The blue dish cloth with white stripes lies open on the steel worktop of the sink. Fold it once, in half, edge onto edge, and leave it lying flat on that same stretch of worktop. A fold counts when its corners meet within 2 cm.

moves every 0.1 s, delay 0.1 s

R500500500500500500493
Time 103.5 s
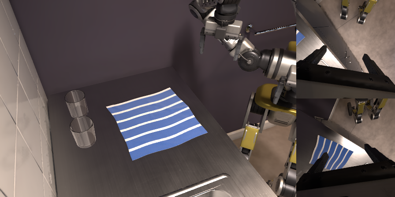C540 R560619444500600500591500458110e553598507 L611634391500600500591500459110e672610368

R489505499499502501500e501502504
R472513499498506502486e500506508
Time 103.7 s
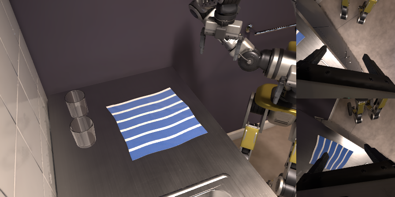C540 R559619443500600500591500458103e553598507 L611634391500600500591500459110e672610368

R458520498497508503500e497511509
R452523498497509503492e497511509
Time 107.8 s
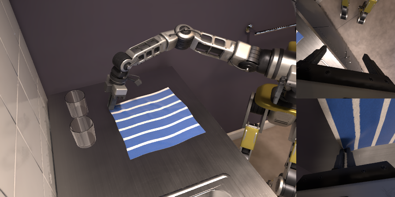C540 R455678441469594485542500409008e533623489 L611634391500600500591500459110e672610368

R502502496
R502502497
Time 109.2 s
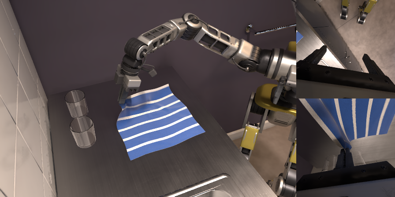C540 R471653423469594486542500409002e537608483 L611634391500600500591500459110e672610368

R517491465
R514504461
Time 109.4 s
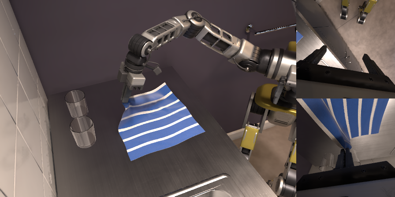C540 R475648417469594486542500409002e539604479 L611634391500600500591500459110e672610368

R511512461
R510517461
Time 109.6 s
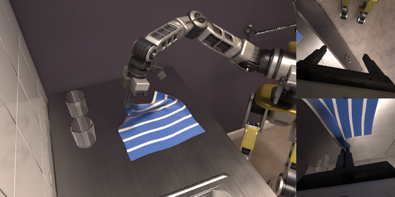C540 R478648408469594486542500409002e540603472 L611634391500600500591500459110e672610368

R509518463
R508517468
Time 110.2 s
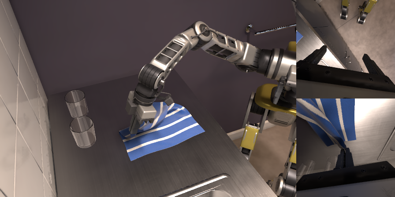C540 R483658389469594486542500409002e541605456 L611634391500600500591500459110e672610368

hold
hold
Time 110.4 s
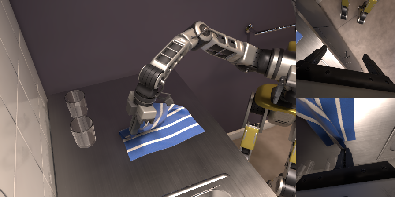C540 R483658389469594486542500409002e541605456 L611634391500600500591500459110e672610368

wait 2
R499508495
R498516490
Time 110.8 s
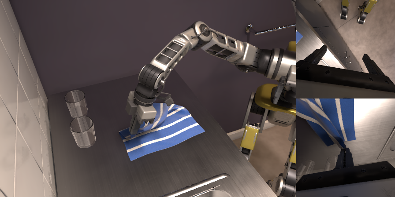C540 R483658389469594486542500409002e541605456 L611634391500600500591500459110e672610368

R498523486
R498525485
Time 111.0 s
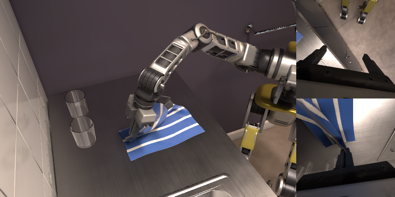C540 R482661387469594486542500409002e541607453 L611634391500600500591500459110e672610368

R498526488
R498524491
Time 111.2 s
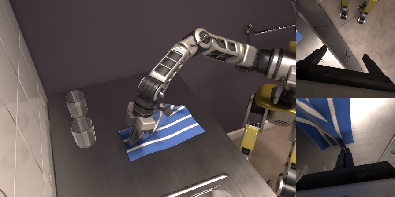C540 R482666384469594486542500409002e540609450 L611634391500600500591500459110e672610368

R499519493
R500515495499500501514
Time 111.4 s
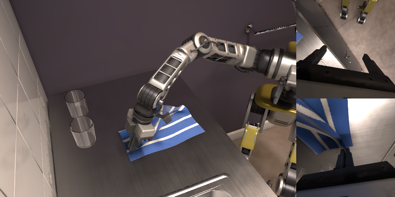C540 R481673381469594486542500409002e540613447 L611634391500600500591500459110e672610368

R501508495
R502503494500500500518
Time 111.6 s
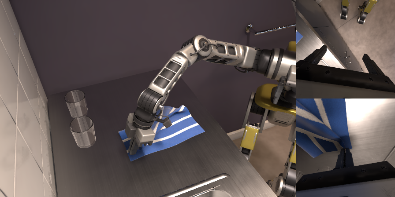C540 R481675380469594485542500409013e540613447 L611634391500600500591500459110e672610368

R502501491
R502502490
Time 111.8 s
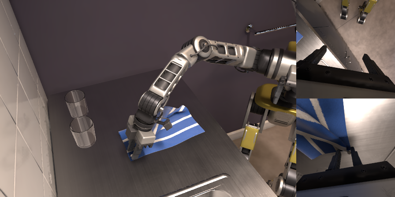C540 R481676379469594485542500409032e540614445 L611634391500600500591500459110e672610368

R500503488
R499502486
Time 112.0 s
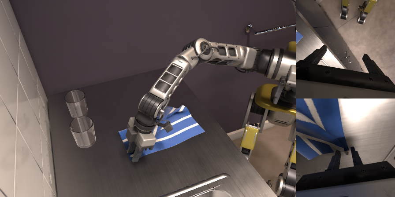C540 R482676377469594486542500409031e541615443 L611634391500600500591500459110e672610368

R501502486
R504498487500501500500
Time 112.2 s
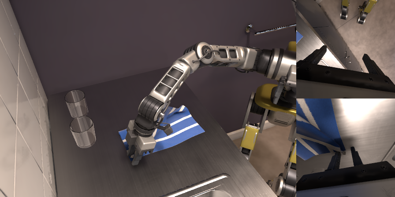C540 R481677374469594486542500409031e542617440 L611634391500600500591500459110e672610368

R505486493498506499500
R504474499496513498500
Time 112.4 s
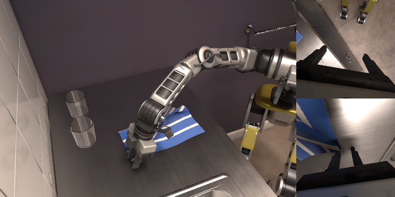C540 R482677371469594486541500409031e543619436 L611634391500600500591500459110e672610368

R504472506495517497500
R505477511495518496500e498486513
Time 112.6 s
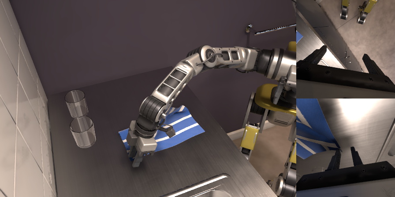C540 R483671371469594486533497406031e544617436 L611634391500600500591500459110e672610368

R504486518496518496500
R503491523496518495500
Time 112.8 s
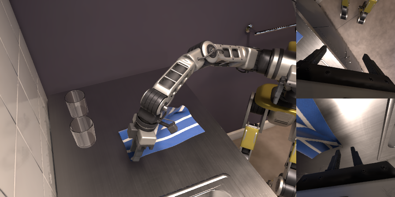C540 R484666373470594486520492402031e544613439 L611634391500600500591500459110e672610368

R503495526497518495500
R504496527497518495500
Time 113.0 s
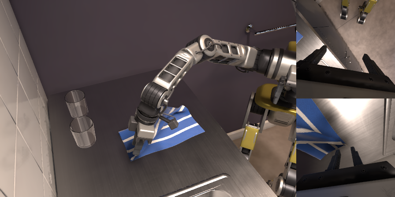C540 R485664378471595487506489401031e543610444 L611634391500600500591500459110e672610368

R504496527497519495500
R504496527497519495500
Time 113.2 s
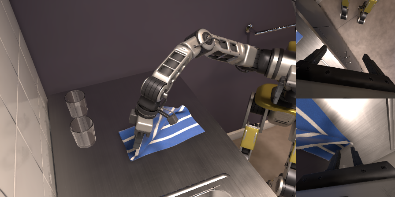C540 R486663384473596489492486401031e542607449 L611634391500600500591500459110e672610368

R504496527497518495500
R504496527497518494500
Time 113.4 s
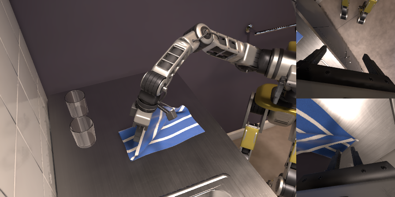C540 R487662389475596490478484404031e541605454 L611634391500600500591500459110e672610368

R504496527497518494500
R505497527497518495500
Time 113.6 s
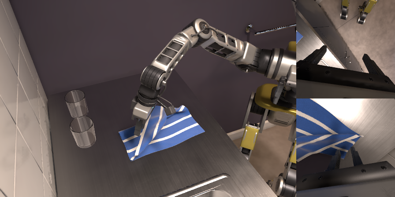C540 R488661395477597491465483408031e541603460 L611634391500600500591500459110e672610368

R505499527497519495500
R504500526498519495500
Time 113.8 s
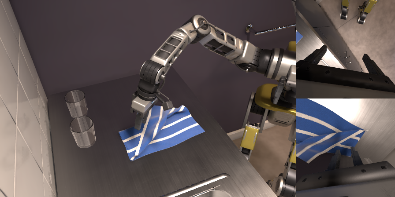C540 R489661401480598491452482414031e541602465 L611634391500600500591500459110e672610368

R503501525499518495500
R504502525499518496500
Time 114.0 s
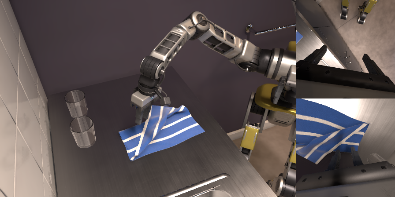C540 R490661407482598492439483422031e540602470 L611634391500600500591500459110e672610368

R505503524500519496500
R504505524500519496500
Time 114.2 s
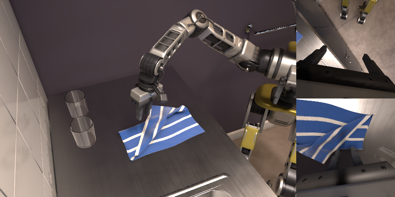C540 R491661412484599493429484432031e541601475 L611634391500600500591500459110e672610368

R504506524500519496500
R504506525500519496500
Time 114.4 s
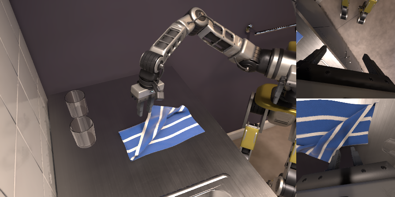C540 R492662417486599495419486443031e541601478 L611634391500600500591500459110e672610368

R504505524501519496500
R505506524501519496500
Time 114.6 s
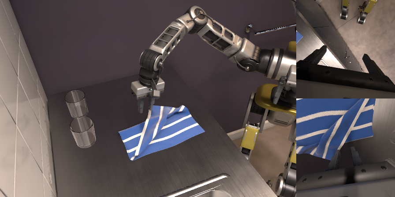C540 R493663422489599497412488455031e541601482 L611634391500600500591500459110e672610368

R505506524500519496500
R504506524500519496500
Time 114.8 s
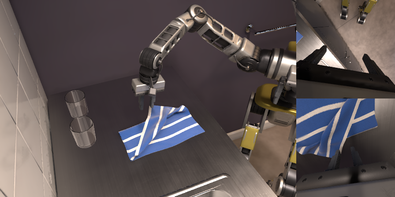C540 R494665427491600499406491468031e542601486 L611634391500600500591500459110e672610368

R504506523500518496500
R505506523500518496500
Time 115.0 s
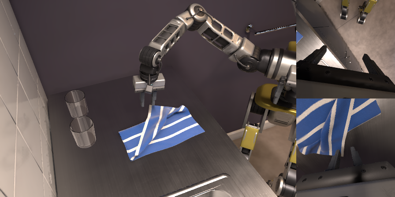C540 R495666433494600499402494482031e542602490 L611634391500600500591500459110e672610368

R505505524500519496500
R505505522500518497500
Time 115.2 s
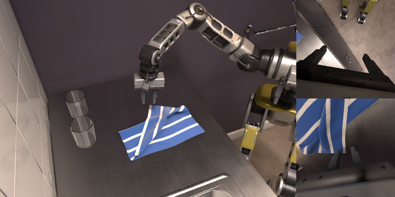C540 R496667438497600500400497495031e543602493 L611634391500600500591500459110e672610368

R503503513500511498500
hold
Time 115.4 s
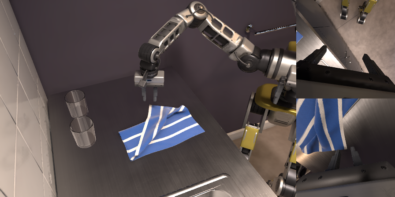C540 R497668442499600499400499509031e544602497 L611634391500600500591500459110e672610368

hold
R500500500
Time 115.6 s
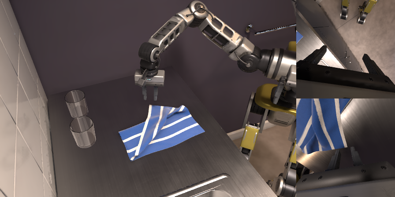C540 R498669444500600499401500512031e545602497 L611634391500600500591500459110e672610368

R500501500
R501507498
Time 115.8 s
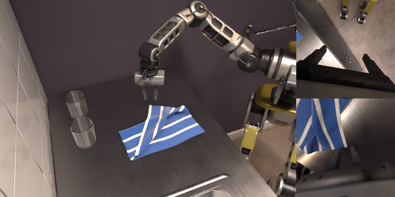C540 R498669444500600500401500512031e545602497 L611634391500600500591500459110e672610368

R503513496500501500500
R503516496500502500500
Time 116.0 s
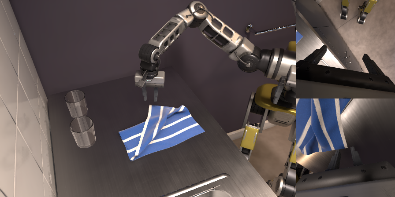C540 R498670443500600500401500512031e545602497 L611634391500600500591500459110e672610368

R503516497500502500500
R502514497
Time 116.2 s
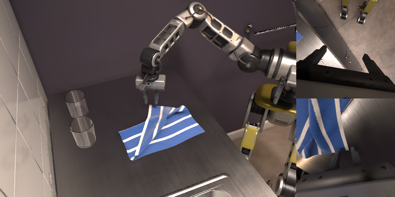C540 R499674442500600500401500514031e544603497 L611634391500600500591500459110e672610368

R501512498500501500500
R500509500500501500500
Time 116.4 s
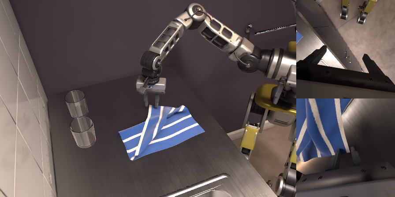C540 R499677442500600500401500515031e543604496 L611634391500600500591500459110e672610368

R500507501500501500494
R501504500
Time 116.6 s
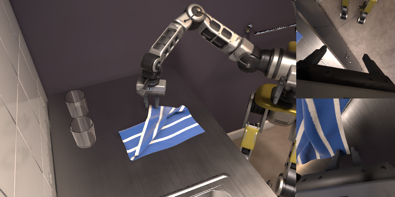C540 R499679442500600500401500516028e543605496 L611634391500600500591500459110e672610368

R503502499500500500490
R504502499
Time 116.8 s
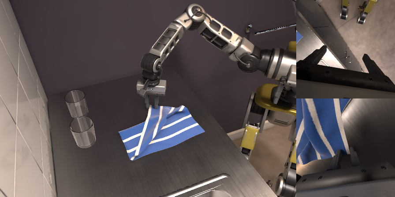C540 R499679442500600500401500516016e543605496 L611634391500600500591500459110e672610368

R504502500500500500496
R504502500
